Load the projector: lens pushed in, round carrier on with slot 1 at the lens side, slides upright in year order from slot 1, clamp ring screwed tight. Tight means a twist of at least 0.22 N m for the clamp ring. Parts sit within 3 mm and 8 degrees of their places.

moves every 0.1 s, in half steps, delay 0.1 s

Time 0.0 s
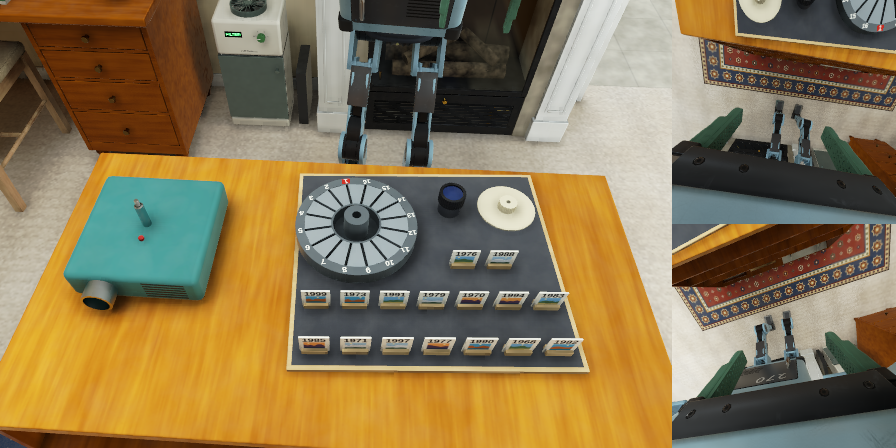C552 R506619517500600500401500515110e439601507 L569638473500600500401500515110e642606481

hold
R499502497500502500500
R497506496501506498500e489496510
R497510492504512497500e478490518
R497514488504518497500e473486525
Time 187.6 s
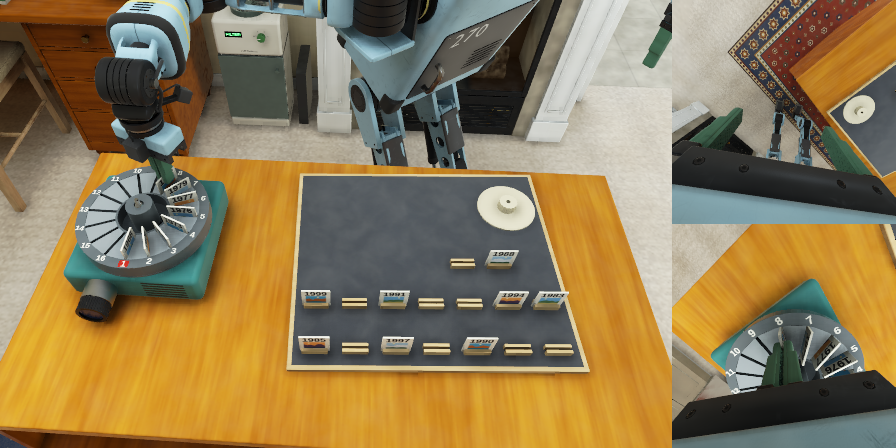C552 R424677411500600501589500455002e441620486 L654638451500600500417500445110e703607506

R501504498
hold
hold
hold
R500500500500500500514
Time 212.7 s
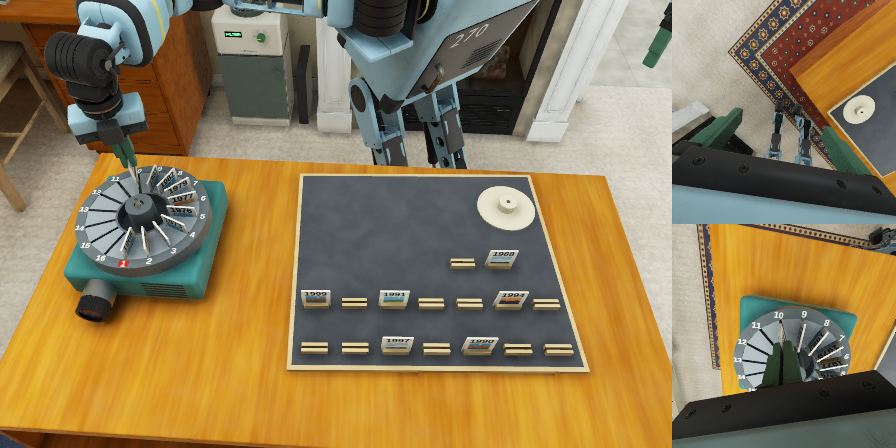C552 R410668412501600501595499531002e440617482 L654638451500600500417500445110e703607506

hold
R500500500
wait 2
R499502502
R499504502
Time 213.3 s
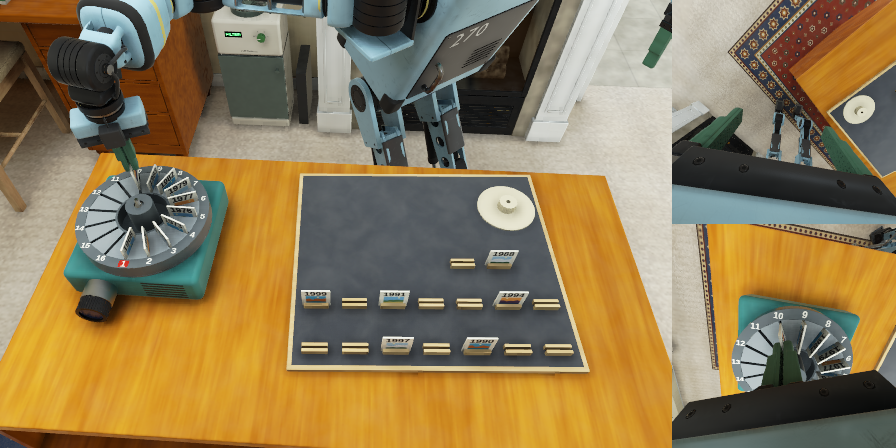C552 R410669412500600501595499531002e440618482 L654638451500600500417500445110e703606506

R499506502
R497504501
R497502501
R500502500
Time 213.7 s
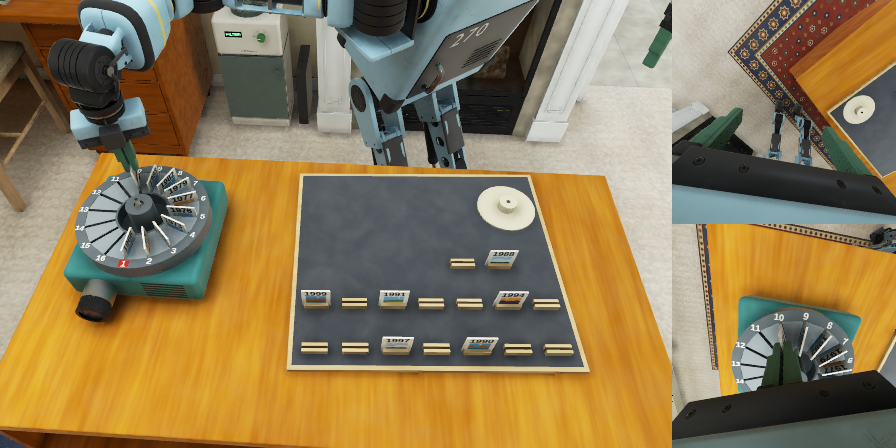C552 R409670412500600501595499531002e440618482 L654638451500600500417500445110e703606506

hold
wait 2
R500502500
hold
hold
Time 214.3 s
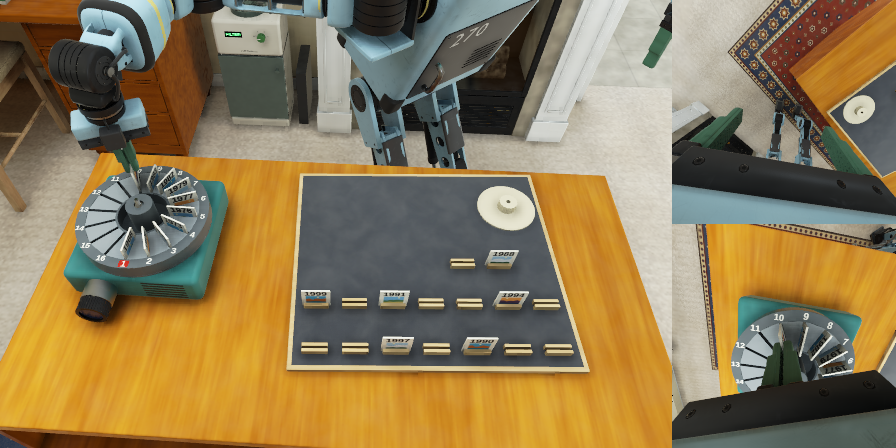C552 R410670412500600501595499531002e440619482 L654638451500600500417500445110e703606506

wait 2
R500502500
R500504500
R500504500
R500506500
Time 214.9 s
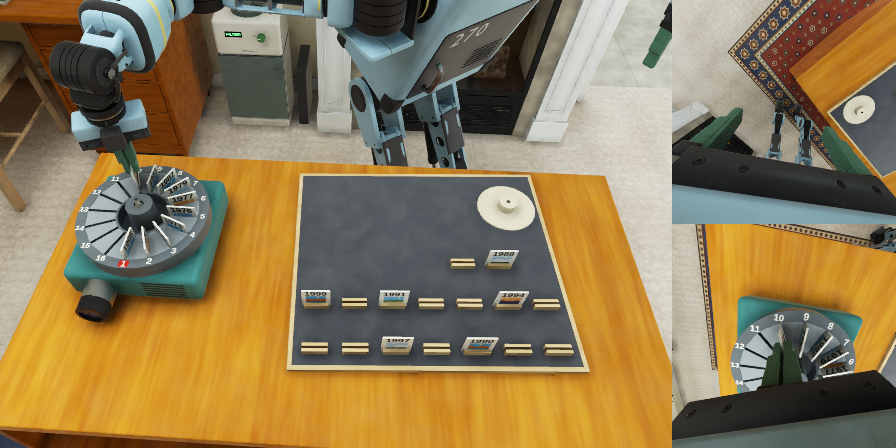C552 R410671412500600501595499531002e440619482 L654638451500600500417500445110e703606506

R500508500
R501510498
R500510500
R500510500
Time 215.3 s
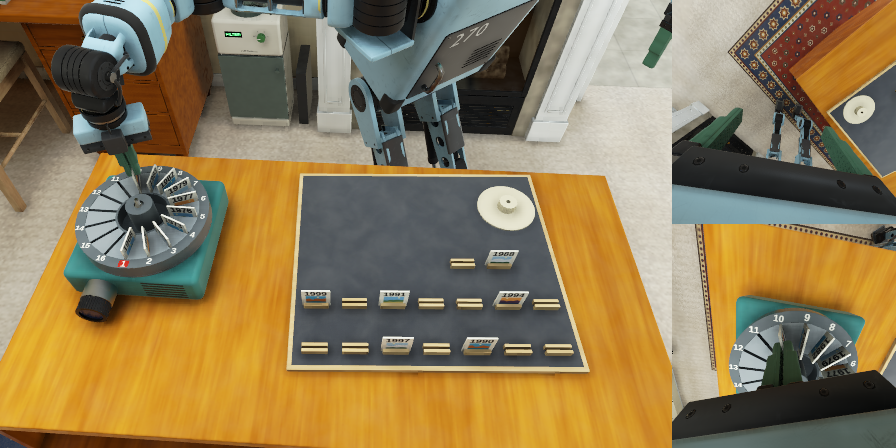C552 R410673412500600501595499531002e440619482 L654638451500600500417500445110e703606506

R500510500
R500512500
R501512498
R501510498
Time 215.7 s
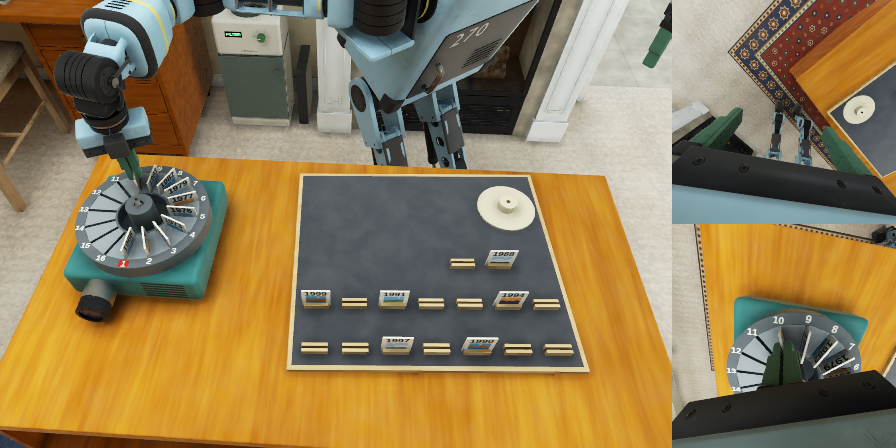C552 R410675412500600501595499531002e440620482 L654638451500600500417500445110e703606506

R501508498
R500508500
R500506500
hold
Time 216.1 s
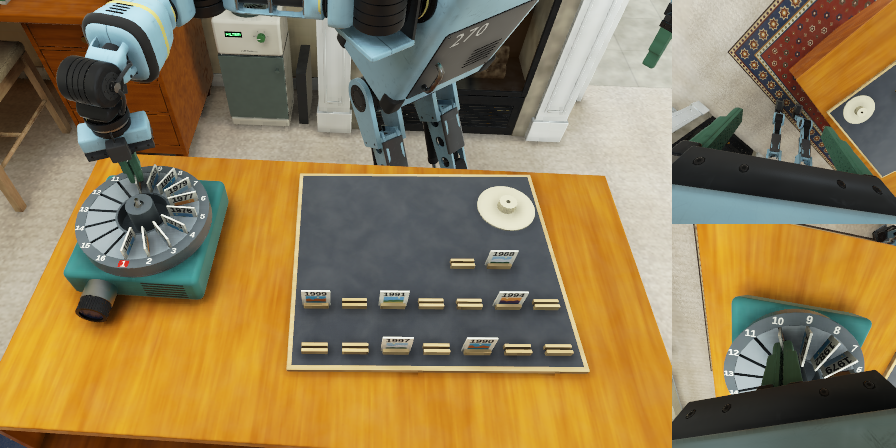C552 R410677412500600501595499531002e440620482 L654638451500600500417500445110e703606506

R500502500
hold
hold
hold
R500500500500500500515
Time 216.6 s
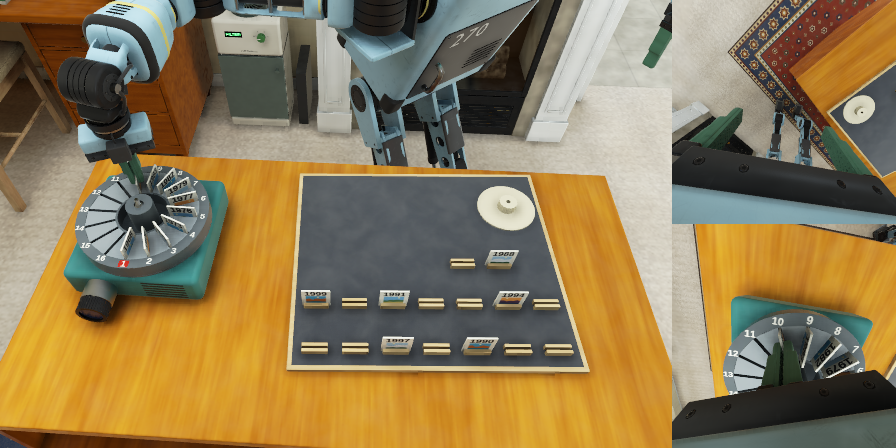C552 R410677412500600501595499531002e440621482 L654638451500600500417500445110e703606506

R500500500500500500508
hold
hold
hold
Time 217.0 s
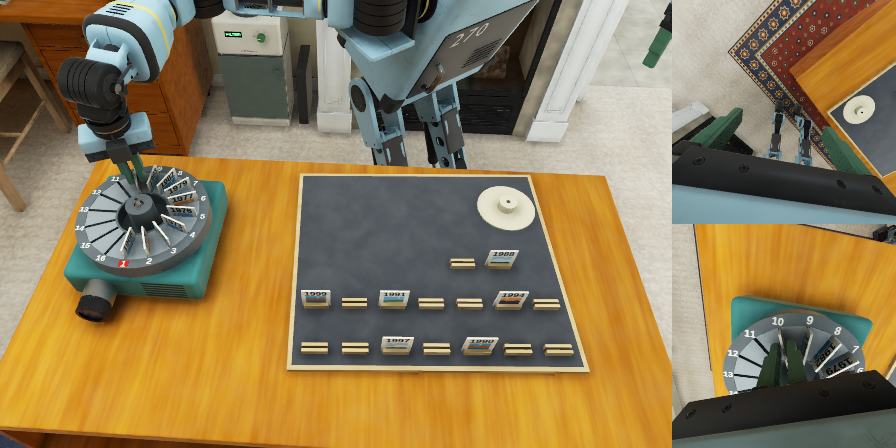C552 R410677412500600501595499531010e440621482 L654638451500600500417500445110e703606506

hold
hold
hold
R500490500
R500476500
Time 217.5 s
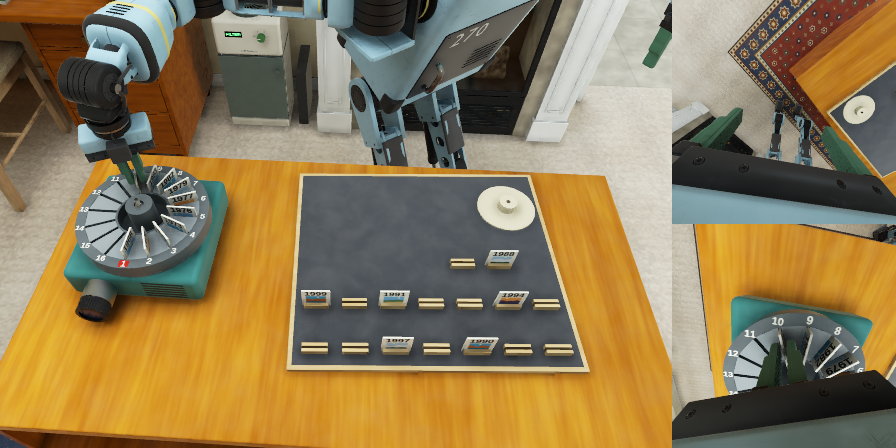C552 R410677412500600501595499531010e440621482 L654638451500600500417500445110e703606506

R503458499e502492501
R507446499500498500500
R523446493500494500500
R543456489500490500505
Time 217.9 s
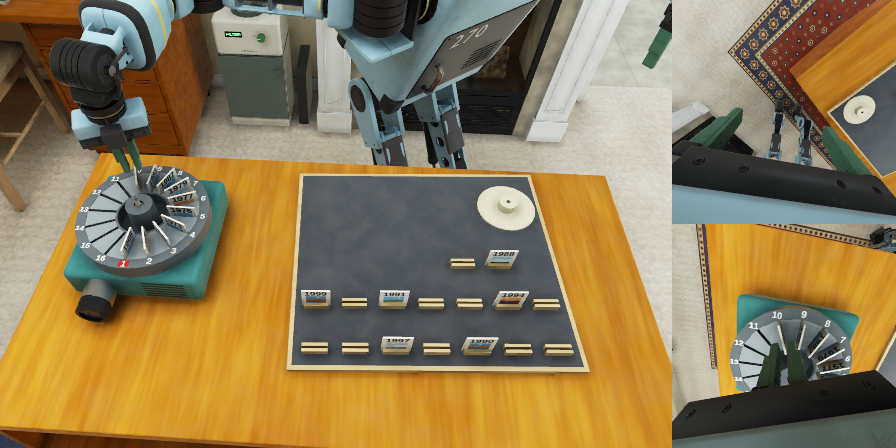C552 R411668412500600501595500532010e440618482 L654638451500600500417500445110e703607506

R566474487500486500500
R583490484500484500500e500500509
R593500482500482500500
R594504479500480500500
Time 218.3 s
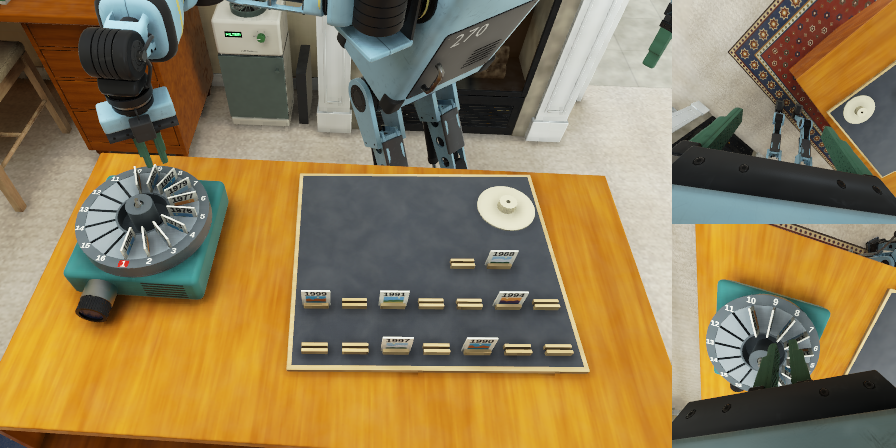C552 R426663409500600501591500542015e441616484 L654638451500600500417500445110e703606506

R597506482501480498500e499506488
R599506483499480497500
R593504482499480497500
R589502481501480498500
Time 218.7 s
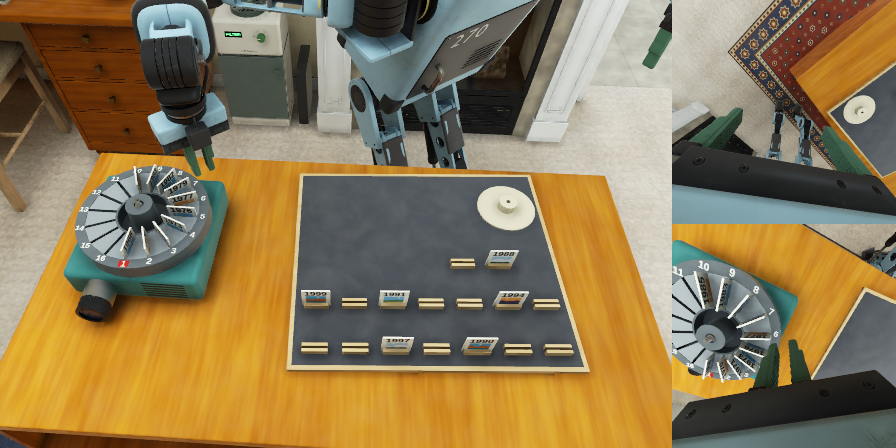C552 R449664404500600500582500557015e440616481 L654638451500600500417500445110e703607506

R591504482500480500500e496504462
R593504482500480500504
R594502481501480498500
R594502481501480498500e498504439
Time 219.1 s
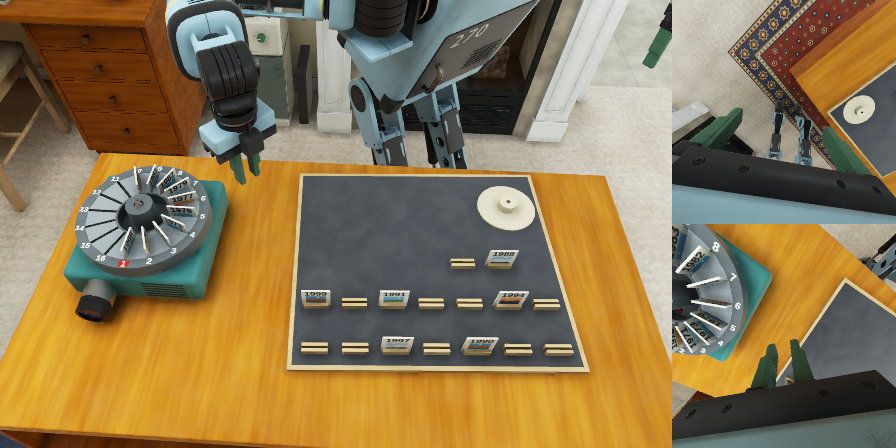C552 R467665401499600501574500567019e440616474 L654638451500600500417500445110e703607506

R596502480500480500500
R594502479500480500500
R593502482501480498500
R595502483499480497503
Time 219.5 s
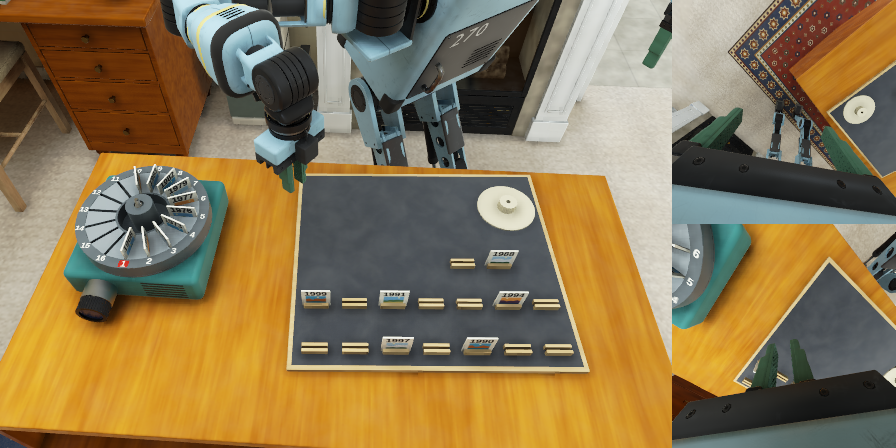C552 R487665397499600501563500578019e440616459 L654638451500600500417500445110e703606506

R594508485498480499500e521512415
R594512485500478500496
R594512481500478500500
R593514478500480500500
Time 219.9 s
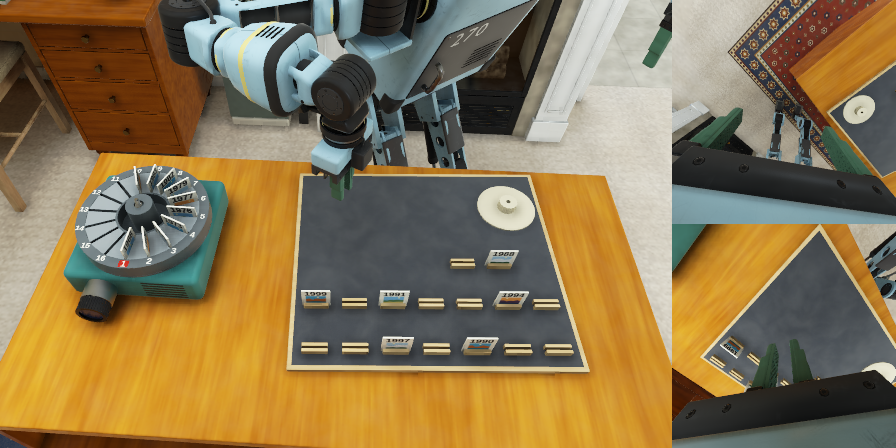C552 R508667394499600501550500587018e444618441 L654638451500600500417500445110e703606506

R593516478501480498500
R592516480501480498500
R592516480498480499500
R594516481498480499500
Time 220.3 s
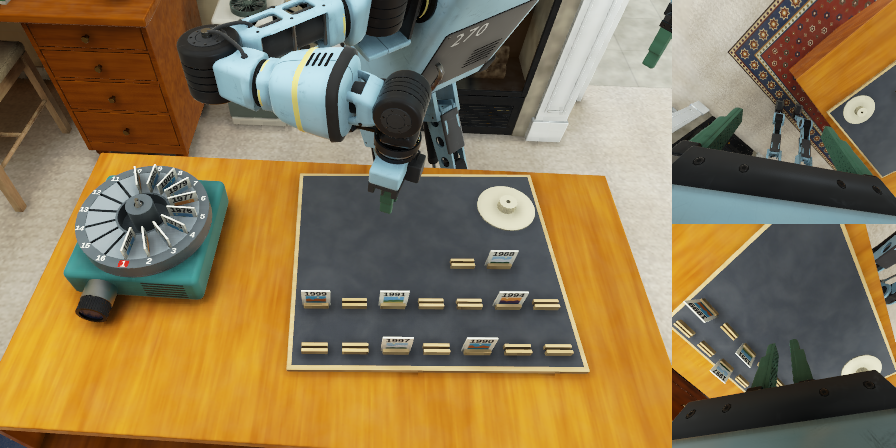C552 R528670389500600501536499593018e455621421 L654638451500600500417500445110e703606506

R596512480500480500500
R597508478500480500500
R597510478498480499500
R595516482499480497500e584512445
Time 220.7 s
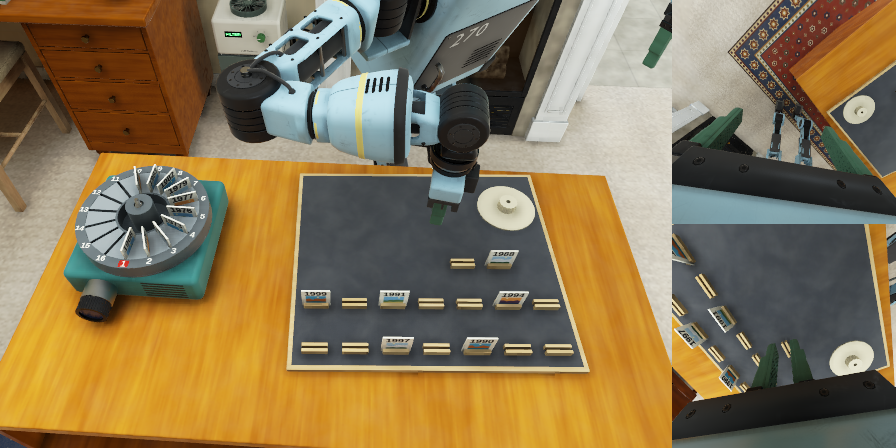C552 R548673385499600501522499598018e472625404 L654638451500600500417500445110e703606506

R593516482501480498500
R592514480500480500500
R583522484498482499500
R571534490498486499500
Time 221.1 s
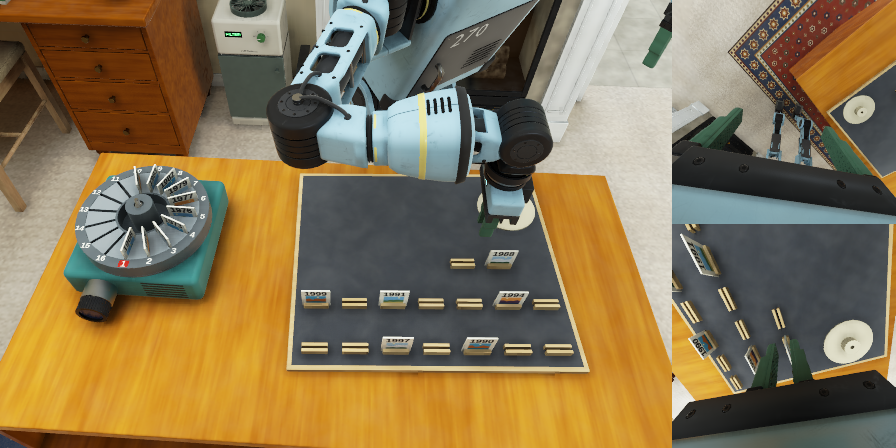C552 R569676381499600501507499600018e491628393 L654638451500600500417500445110e703606506

R550542493498490499500
R531544495500492500500
R514538498
R504526500
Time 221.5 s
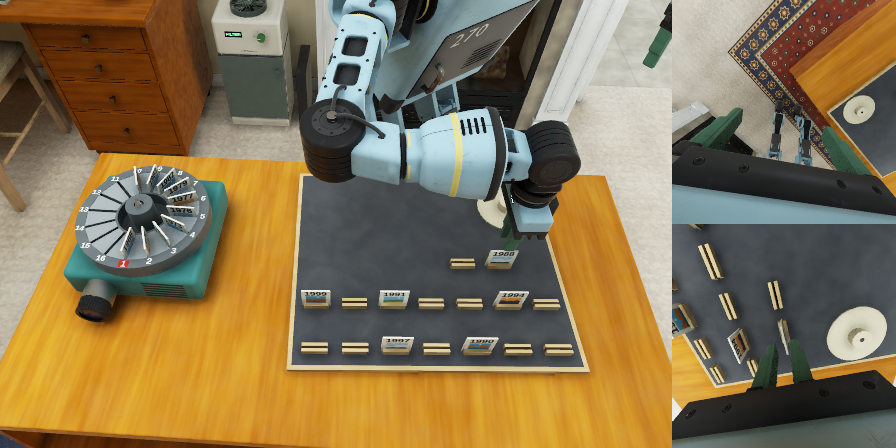C552 R578685380499600501500499600018e502632390 L654638451500600500417500445110e703606506

R500514500
hold
hold
hold
R502510501498502499503
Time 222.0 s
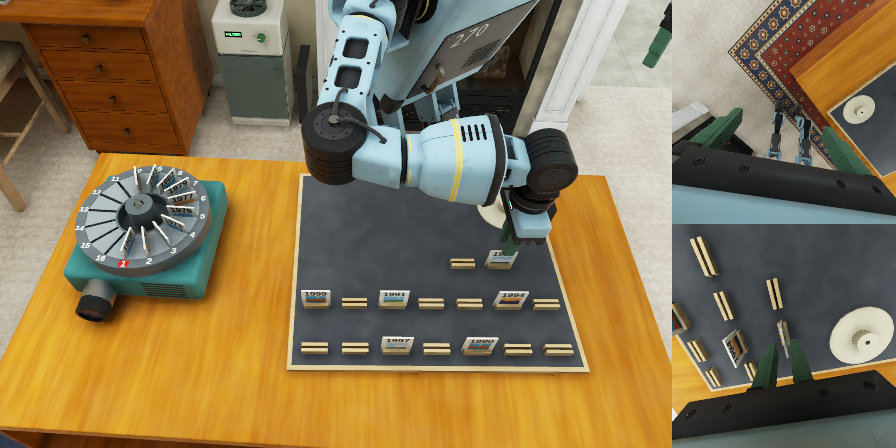C552 R578688380499600500500500600018e502634390 L654638451500600500417500445110e703606506

R503520504499502497495
R501524503
R500522500500500500493
R501520498
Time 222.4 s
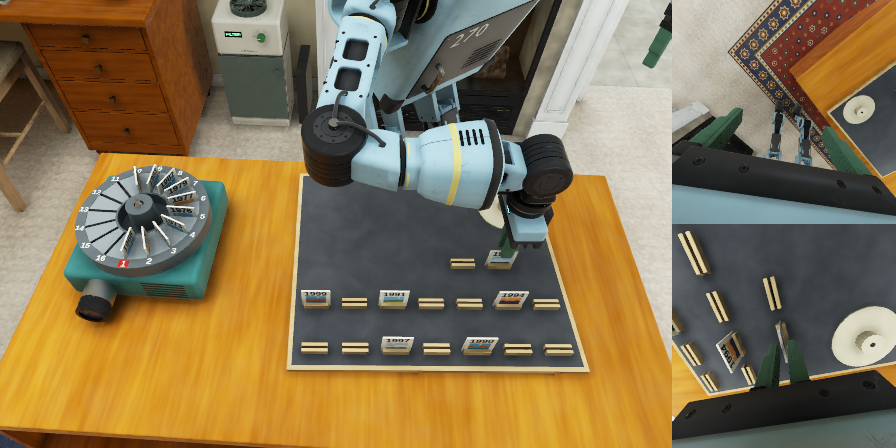C552 R579691380501600500501500600011e502635390 L654638451500600500417500445110e703606506

R500516500
R500508500
hold
R500500500500500500489
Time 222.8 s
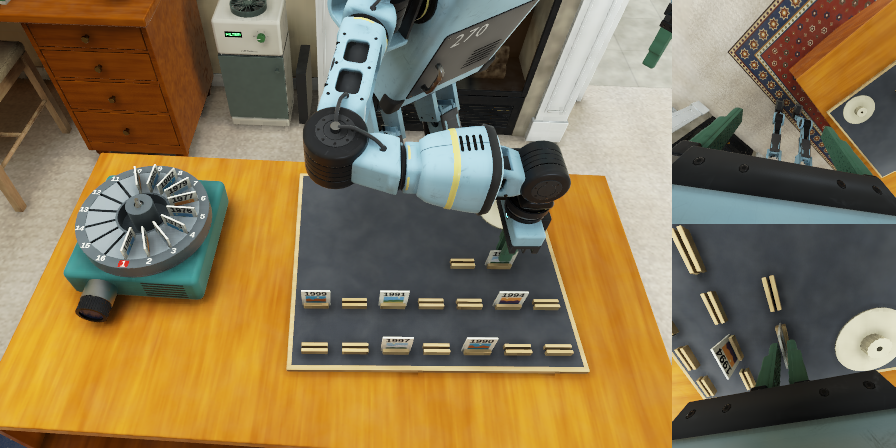C552 R579694380500600500501500600011e502637390 L654638451500600500417500445110e703606506

hold
hold
hold
R502490501
R502478501
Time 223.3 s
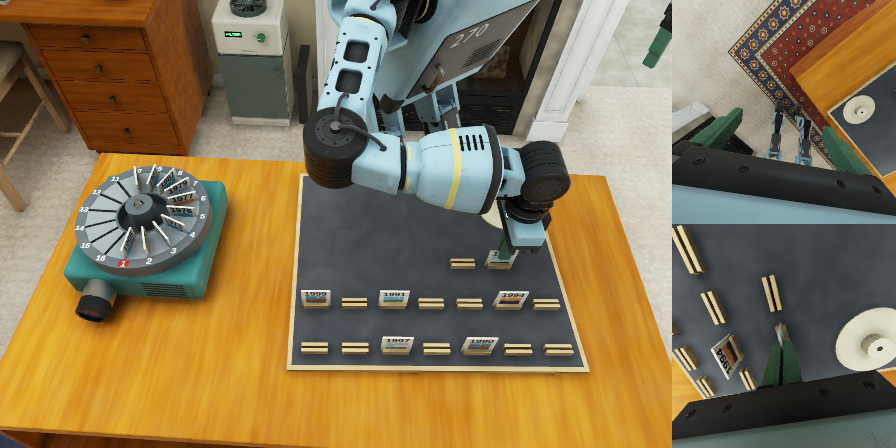C552 R579694380500600500501500600002e502637390 L654638451500600500417500445110e703606506

R500456500
R498438499e498468495
R496422500
R489418504500502500500
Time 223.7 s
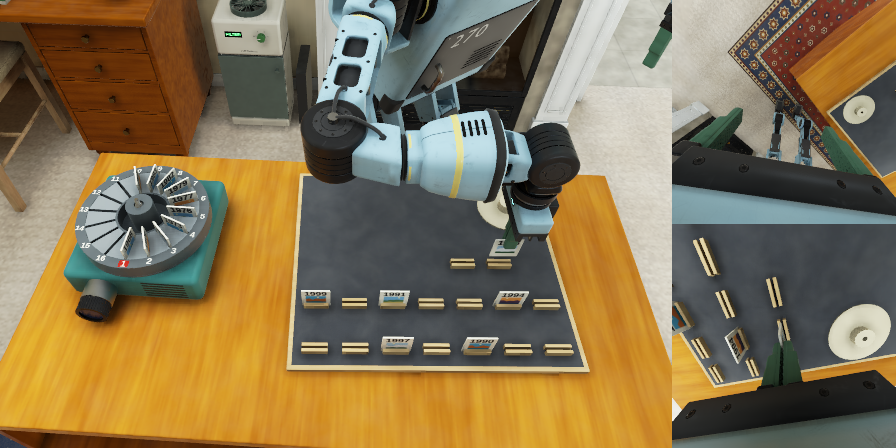C552 R579683380500600500501500600002e502633389 L654638451500600500417500445110e703607506

R473430505500504500500
R453450506502506501500
R433468510502510501500
R418480514500512500500
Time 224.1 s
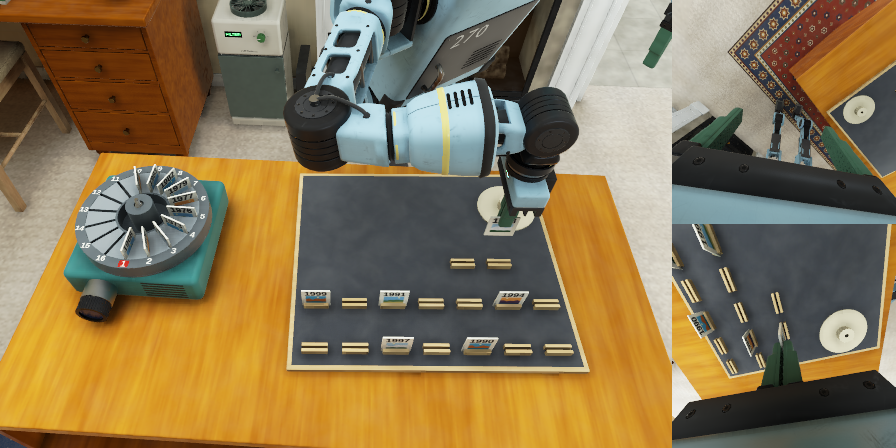C552 R571670381501600500504500600002e497627390 L654638451500600500417500445110e703607506

R408486516500512500500
R406488515502512501500
R405488517502514501500
R405490518499514502500
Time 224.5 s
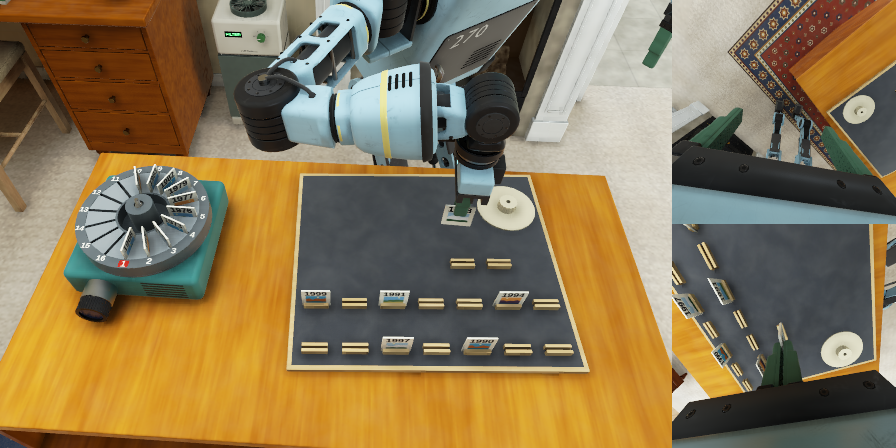C552 R552667384501600500514500599002e479625398 L654638451500600500417500445110e703607506

R406492521499514502500
R406494521502512501500
R405496517502512501500
R406496515502514501500
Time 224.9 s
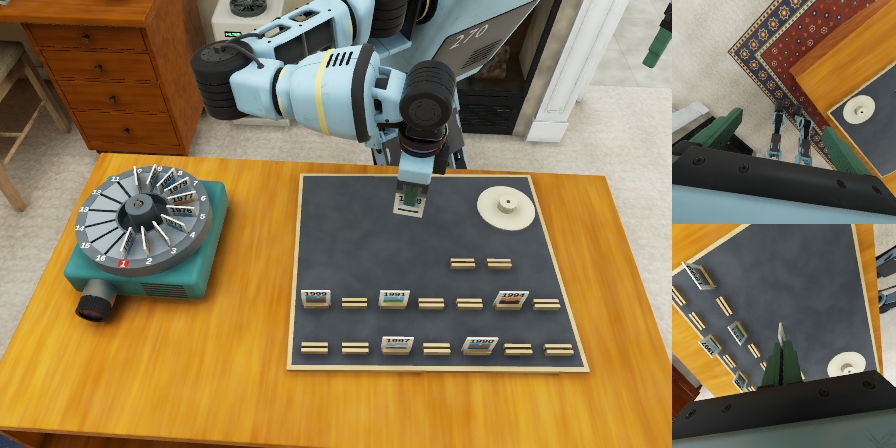C552 R531665388500600500523500597002e462622413 L654638451500600500417500445110e703607506

R409492514500514500500
R409490514500512500500
R410488512500512500500e457494584
R408488511502514501500
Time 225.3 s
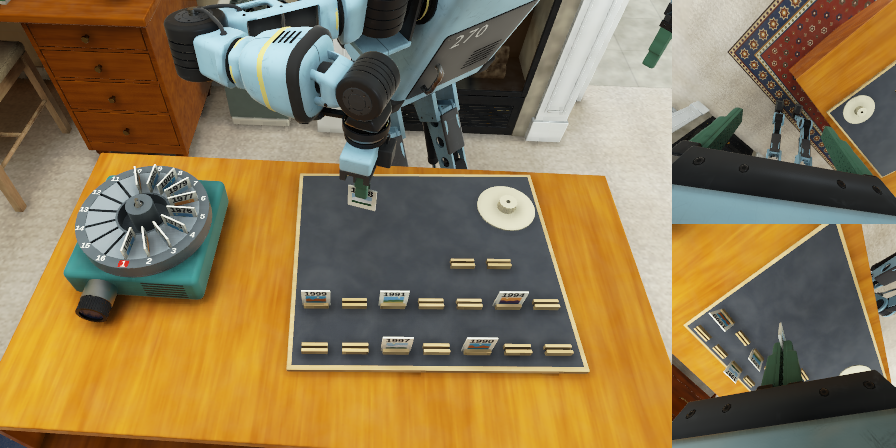C552 R511663391500600500533500594002e449619431 L654638451500600500417500445110e703607506

R408488511502514501500
R408488516499512502500
R408488516499512502500
R408490516500514500500e488502572
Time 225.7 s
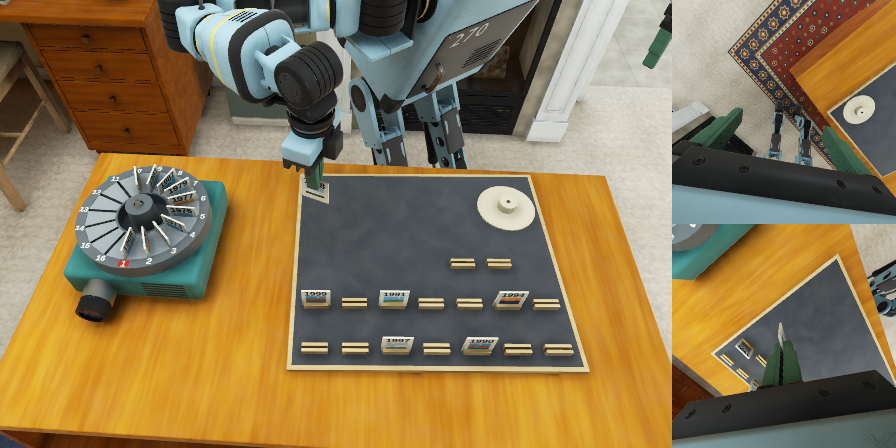C552 R491661394500600500542500591002e442618449 L654638451500600500417500445110e703606507

R406492515500514500500
R405492518500514500500e495480571
R406490519502512501500
R409490518501512503500
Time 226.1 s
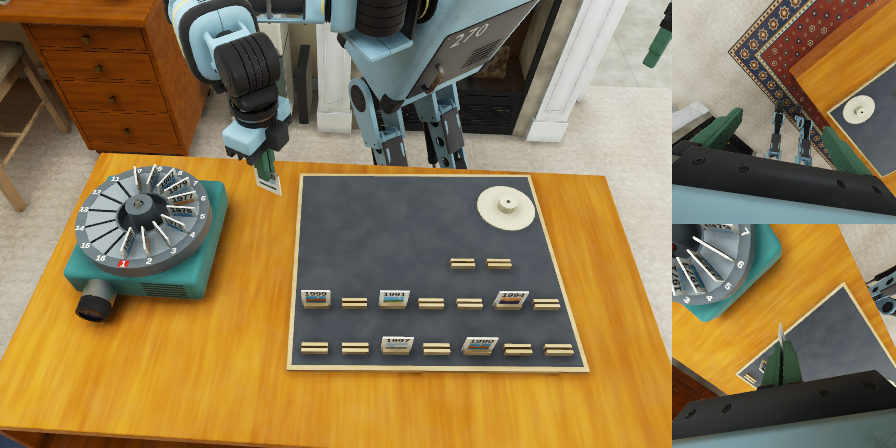C552 R471659398501600500551499586002e439617465 L654638451500600500417500445110e703606506

R410492517499514502500
R406494515500514500500
R405496517500512500500
R405498517499512502500e502504523
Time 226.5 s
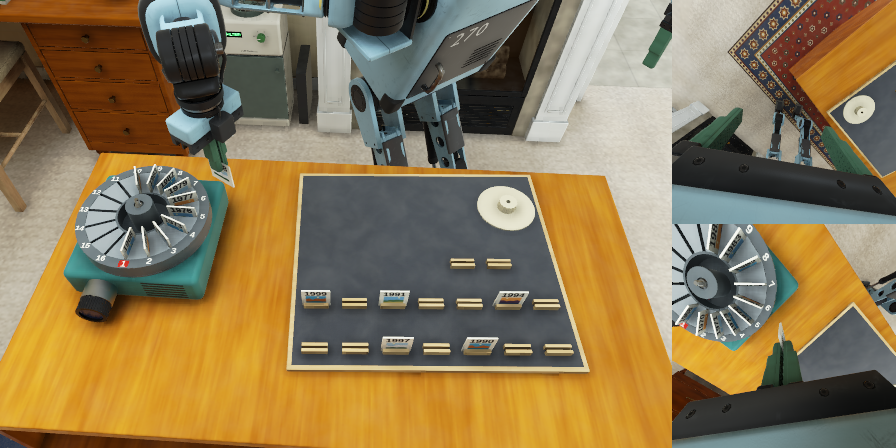C552 R451657401501600500559499581002e440614475 L654638451500600500417500445110e703606507

R407498513499514502500
R405498512502514501500
R405496512502514501500
R405496512499512502500e500500496
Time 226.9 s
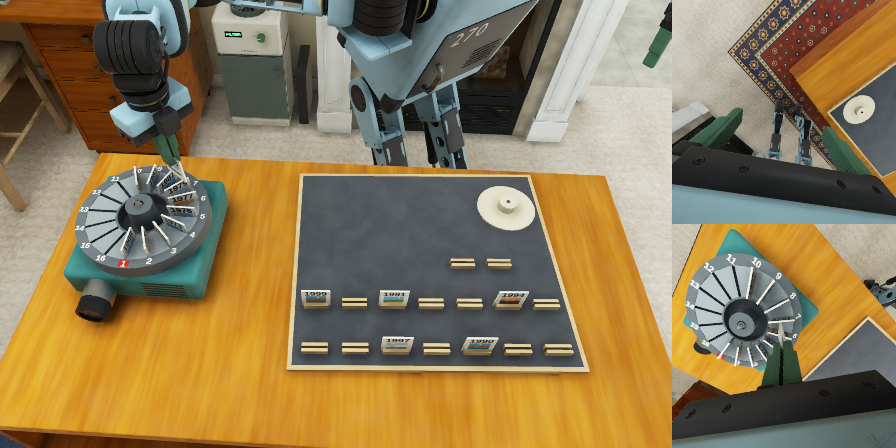C552 R430657404501600501567499574002e440614479 L654638451500600500417500445110e703606507

R406500515499512502500
R408504516500512500500
R422516514500512500500
R442530510501508503500
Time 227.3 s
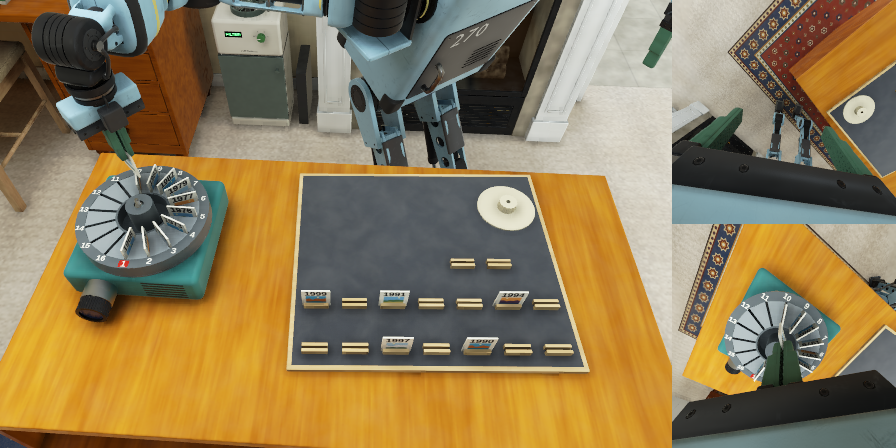C552 R410657407502600500574499568002e440614477 L654638451500600500417500445110e703606506

R462542504501506503500
R479548501e499524497
R493540501
R500528500
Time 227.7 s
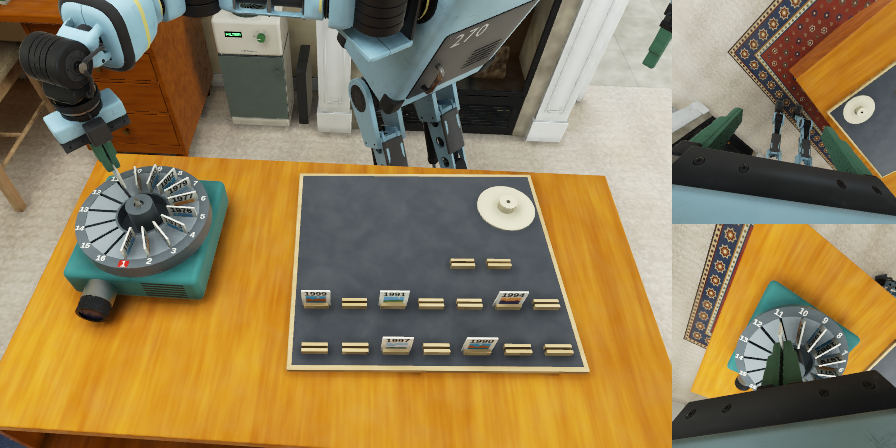C552 R403666408501600501576499565002e440616475 L654638451500600500417500445110e703607506

hold
R500504500
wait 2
R503502499
R503506499
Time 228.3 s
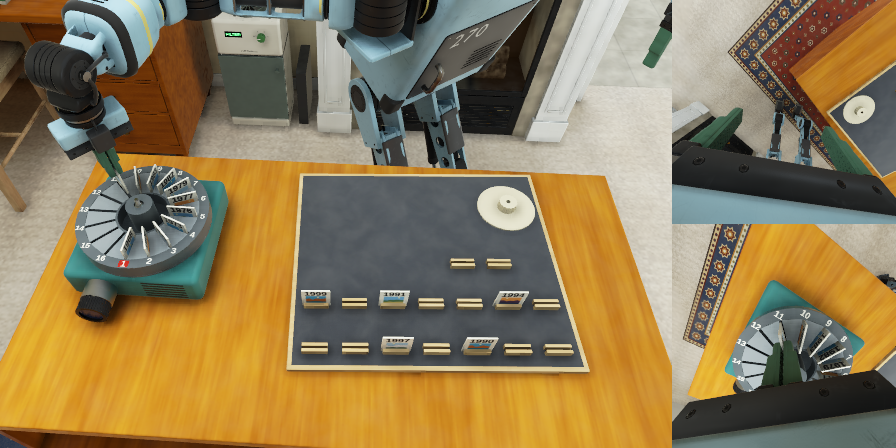C552 R403669408500600501576499565002e439618476 L654638451500600500417500445110e703607506

R501508498
R500508500
hold
hold
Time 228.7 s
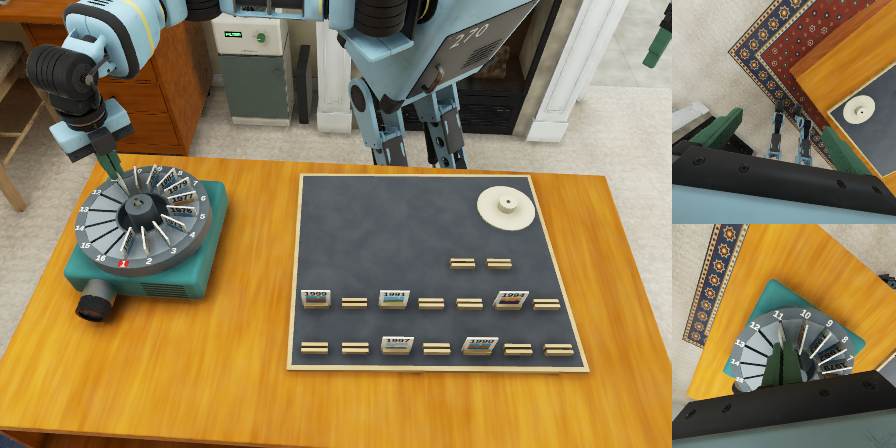C552 R403670408500600501576499565002e439618476 L654638451500600500417500445110e703607506

hold
R498502499
hold
hold
hold
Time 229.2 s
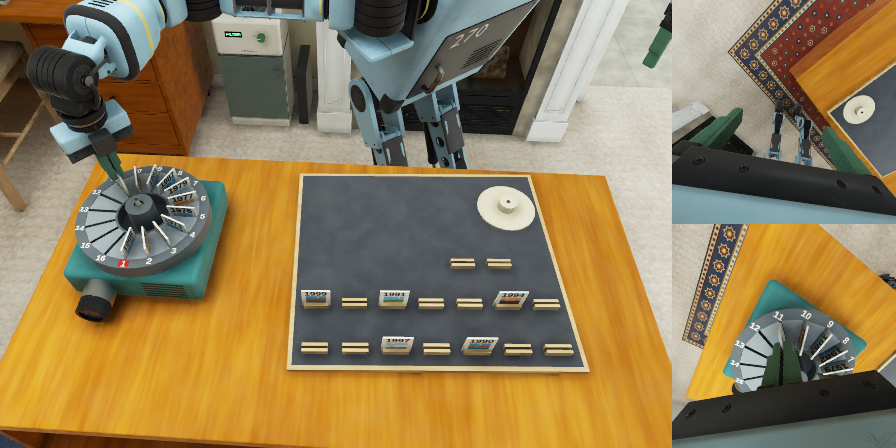C552 R403670408500600501576499565002e439619476 L654638451500600500417500445110e703607506

R499500502
R499502502
R499504502
R500506500
R500506500
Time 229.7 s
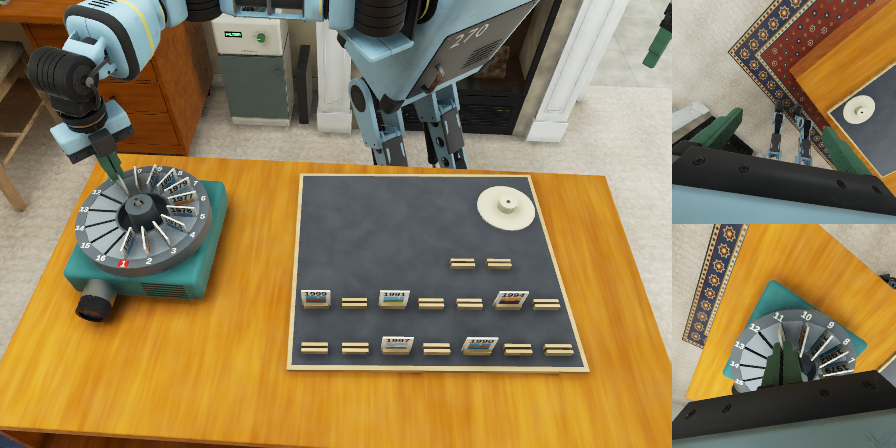C552 R403671408500600501576499565002e439619476 L654638451500600500417500445110e703607506

R502508501
R502508501
R500510500
R500510500
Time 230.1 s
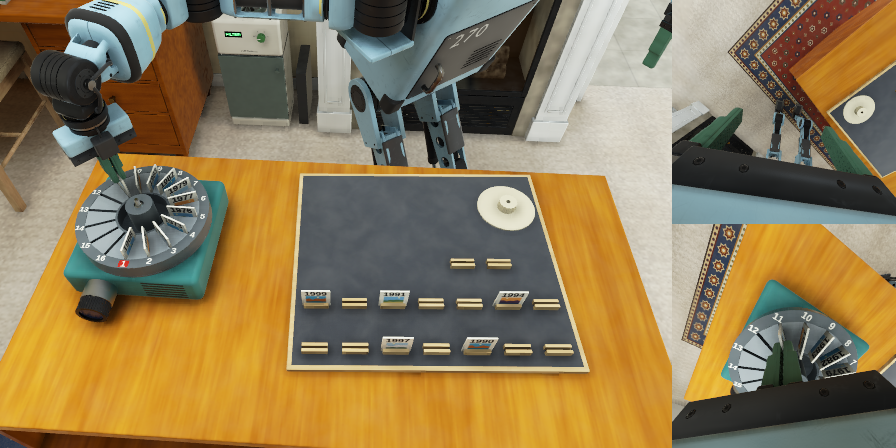C552 R403673408500600501576499565002e439619476 L654638451500600500417500445110e703607506

R501510498
R501512498
R500512500
R500512500
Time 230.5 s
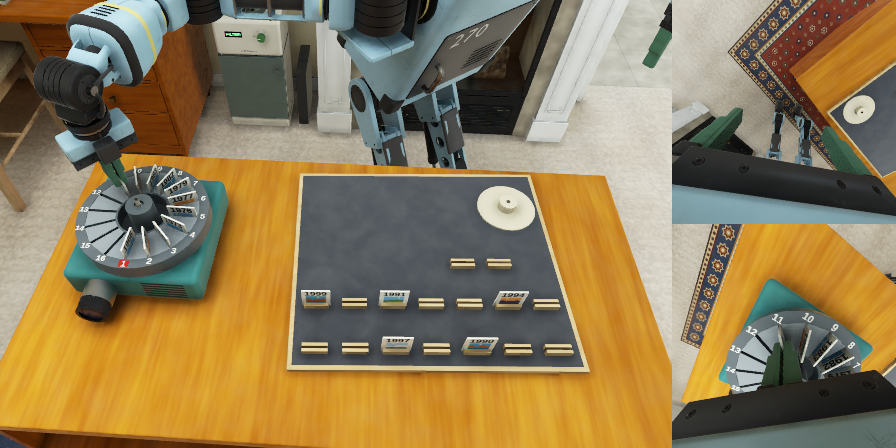C552 R403675408500600501576499565002e439620476 L654638451500600500417500445110e703607506

R500510500
R500506500
R499504502
R499504502
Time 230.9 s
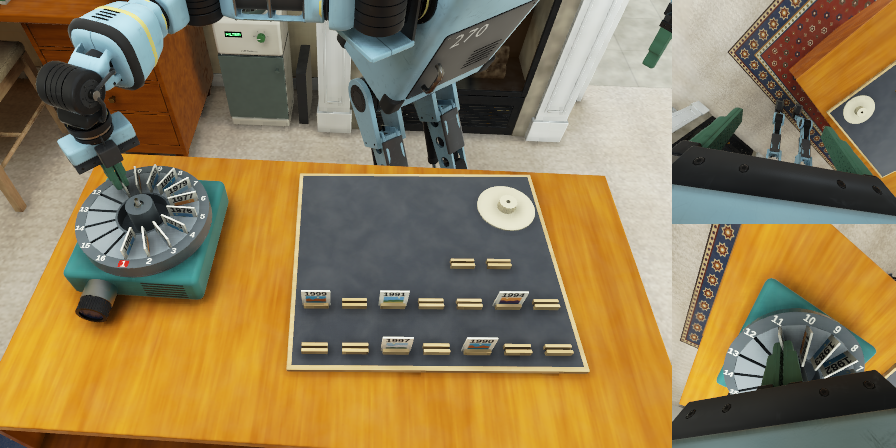C552 R403677408500600501576499565002e439621476 L654638451500600500417500445110e703607506

hold
hold
hold
R500500500500500500514
R500500500500500500508
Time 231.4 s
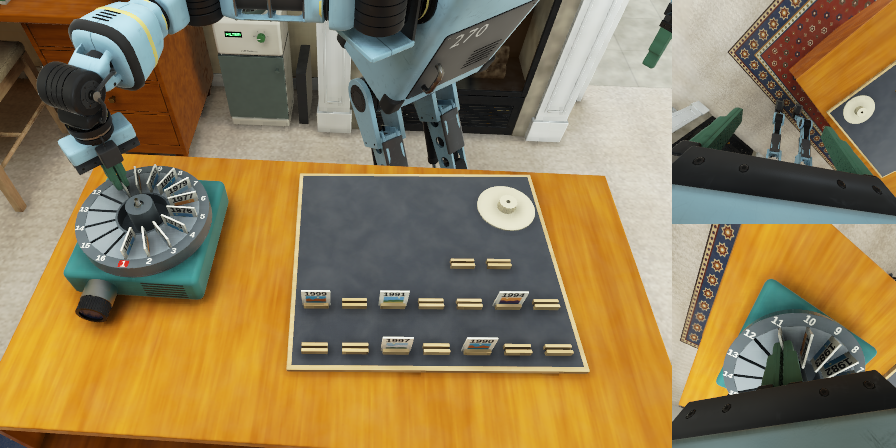C552 R403677408500600501576499565002e439621476 L654638451500600500417500445110e703607506

hold
hold
hold
hold
R500490500e499504502
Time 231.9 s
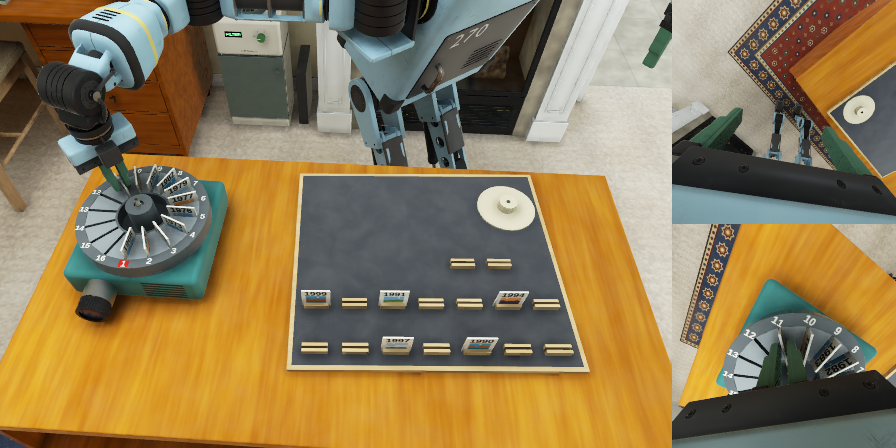C552 R403677408500600501576499565010e439621476 L654638451500600500417500445110e703607506

R500480500
R501462498
R504446495
R518442491500496500500
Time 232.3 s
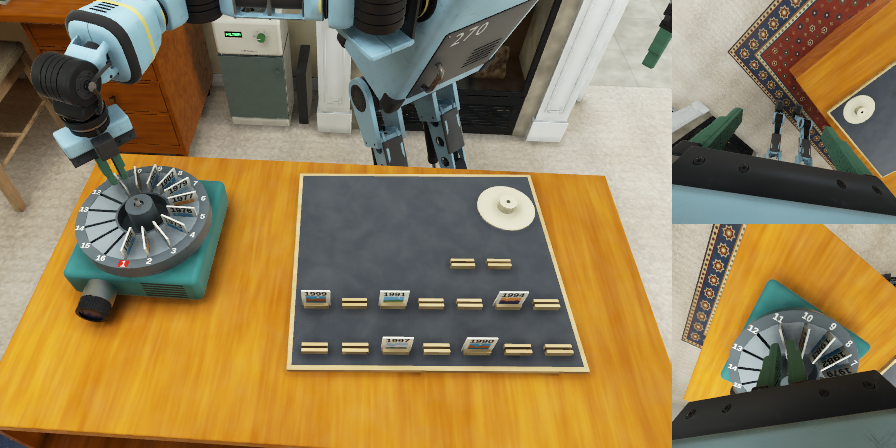C552 R403671408500600501576499565010e439620476 L654638451500600500417500445110e703606507

R532452484500494500504
R550472475500492500500e502496496
R565490467500490500500
R577498464500488500500
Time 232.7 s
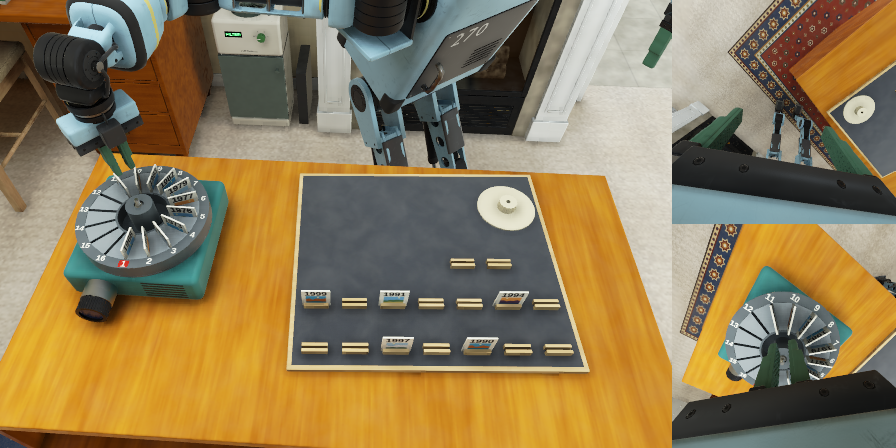C552 R412663404500600501573500569014e440616475 L654638451500600500417500445110e703606507

R584498463498486499500
R587498462500486500500e499504479
R585498461501488498500
R583502460501488498500
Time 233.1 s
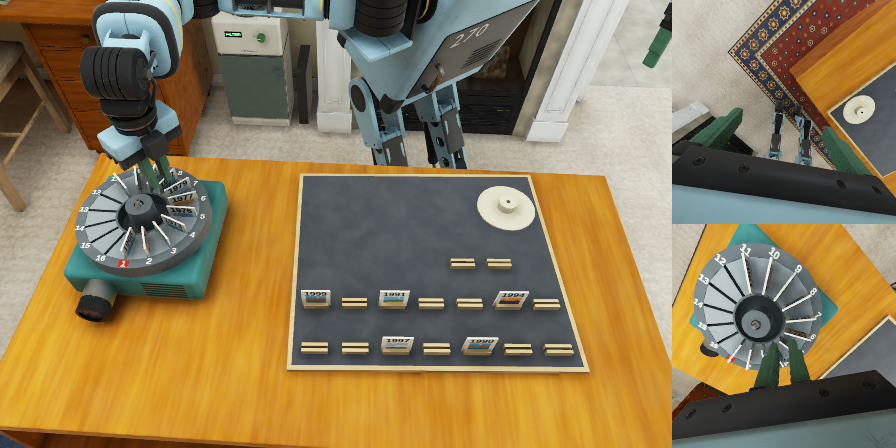C552 R430662396499600501565500576014e439616473 L654638451500600500417500445110e703606506

R581506461500486500504
R584506463500486500500e501506461
R587506462499486497500
R585506461499486497500
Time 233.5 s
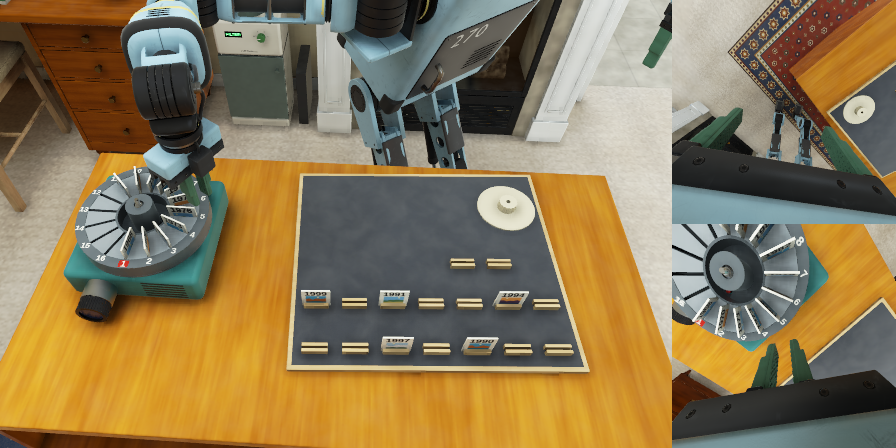C552 R448663388500600501558500582018e440616465 L654638451500600500417500445110e703607506

R583506462500488500500
R582506464500488500500e507508444
R584506463500486500500
R584506463500486500500
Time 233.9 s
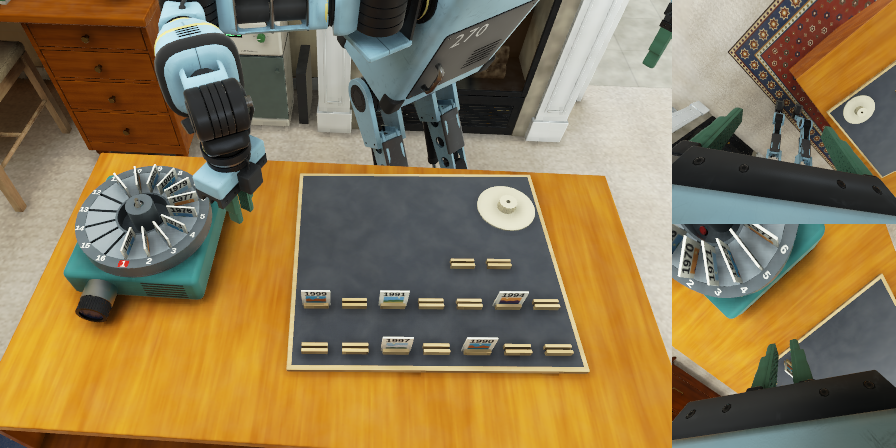C552 R466665380500600500550500587018e441617454 L654638451500600500417500445110e703606506

R585508466500486500500
R587506466500486500500
R588506465500488500500
R584508463498488499500
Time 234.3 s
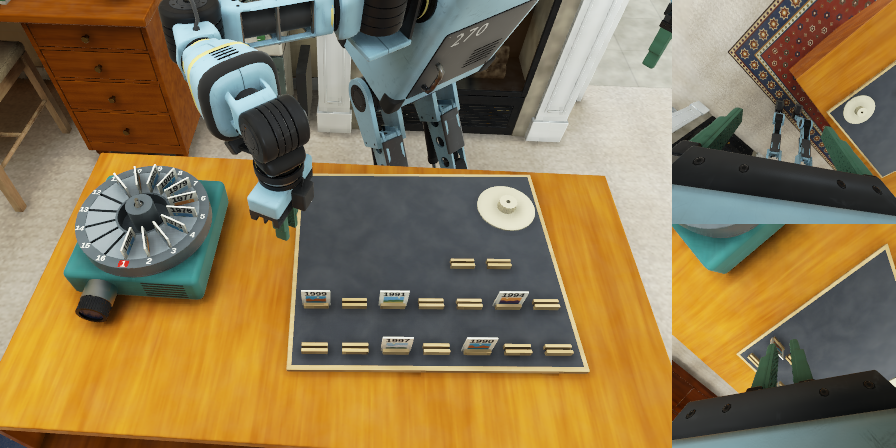C552 R485666372499600501540500592018e445618440 L654638451500600500417500445110e703606506

R581512461498486499500
R581514461501486498500
R583514462500488500500
R583510462500488500500
